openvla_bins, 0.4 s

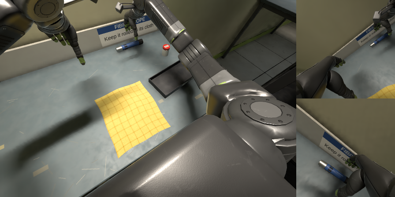R -91 -363 665, -4 51 86, -54 -73 41, 85, tips 15 -3 124, 21 97 126, 4 97 125, -12 97 122, -28 98 105. L -241 -162 405, -4 50 86, 54 74 -40, 96, tips 15 12 123, 21 -106 124, 4 -106 125, -13 -107 122, -28 -104 102. Base. Camera 1322, 4 -50 -87

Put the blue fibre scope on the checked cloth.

112 132 152 128 128 128 227 128 128 128 128 128 128 128 128 128 128 128 128 128 128 128 128 128 127 128 128 128 255 128 128 128 128 128 128 128 128 128 128 128 128 128 128 128 128 128 128
